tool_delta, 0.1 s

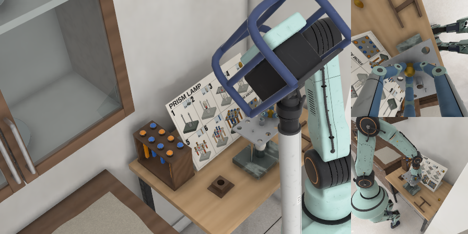R 245 1251 1282, -4 100 1, -26 0 -97, 18, tips 0 -16 146, 15 9 145, -15 8 147. Base. Camera 2231, -6 70 72, 100 9 0

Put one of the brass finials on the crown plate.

R500500503500500500485t500515492i482491489m522488487
